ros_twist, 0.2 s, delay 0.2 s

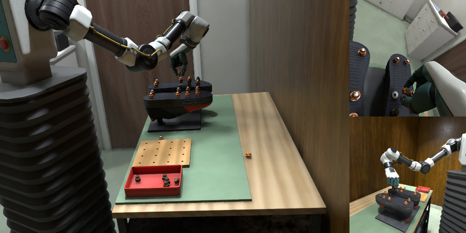R 533 -287 1008, 0 0 -100, 5 100 0, 5, tips 15 33 124, 16 62 125, 6 44 65, -10 42 57, -22 41 52. Base. Camera -792 -1070 1439, 78 49 -38, 50 -86 -9

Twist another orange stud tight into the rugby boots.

twist: {linear: {x: -0.006, y: 0.003, z: -0.069}, angular: {x: 0.00, y: -0.03, z: 0.30}}
gripper: {position: 0.000}
thumb: {thumb_x: 0.000, thumb_y: 0.000, thumb_z: 0.000}
index: {index_x: 0.000, index_y: 0.000, index_z: 0.000}
middle: {middle_x: 0.000, middle_y: 0.000, middle_z: 0.000}
ring: {ring_x: 0.000, ring_y: 0.000, ring_z: 0.000}
little: {little_x: 0.000, little_y: 0.000, little_z: 0.000}
cmd_vel: {linear: {x: 0.000, y: 0.000}, angular: {z: 0.00}}
